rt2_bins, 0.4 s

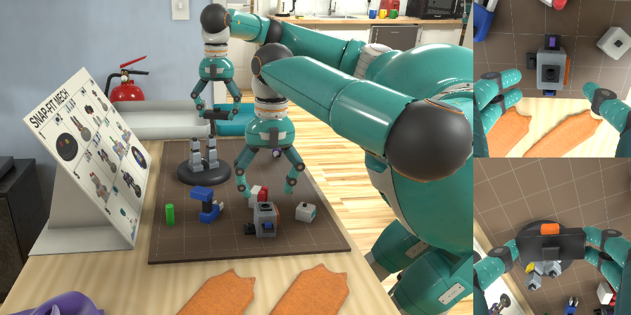R 537 -105 980, -1 0 -100, -99 17 1, 61, tips 0 -40 145, 12 38 146, -12 38 147. L 433 234 937, 0 0 -100, -100 -8 0, 63, tips 0 41 145, 12 -40 147, -12 -40 147. Base. Camera 512 914 1302, -2 -91 -41, -100 2 1

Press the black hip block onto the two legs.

0 139 155 129 128 128 179 161 128 128 128 128 128 128 128 128 128 128 128 128 128 128 128 126 128 128 128 128 128 128 128 128 128 128 128 128
